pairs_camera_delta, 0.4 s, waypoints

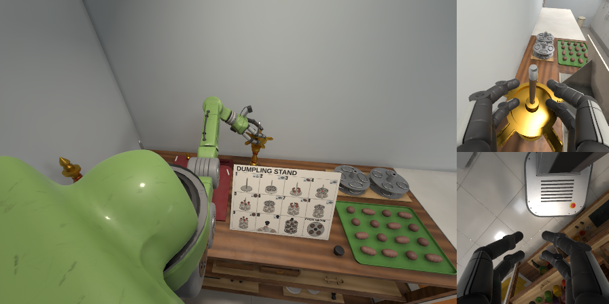R 237 709 484, 0 74 67, -64 -51 57, 29, tips 18 -23 147, 18 23 146, -18 23 146, -18 -23 147. L 145 -81 840, 82 40 41, 4 67 -74, 43, tips 19 30 147, 18 -30 146, -18 -31 146, -18 31 147. Base. Head 50 42. Camera 1592, 0 -74 -67

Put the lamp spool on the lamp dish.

R: position x=+0 y=+0 z=+0 rotation rx=+0.1 ry=+0.0 rz=+0.0 thumb thumb_x=+0 thumb_y=+0 thumb_z=+0 index index_x=+0 index_y=+0 index_z=+0 middle middle_x=+0 middle_y=+0 middle_z=+0 ring ring_x=+0 ring_y=+0 ring_z=+0 | L: position x=-83 y=-24 z=-28 rotation rx=-0.6 ry=-6.5 rz=+3.2 grip=+1 thumb thumb_x=+0 thumb_y=+1 thumb_z=+0 index index_x=+0 index_y=+0 index_z=+0 middle middle_x=+0 middle_y=+0 middle_z=+0 ring ring_x=+0 ring_y=-1 ring_z=+0 | base forward=+0 left=+0 turn_left=+0.0
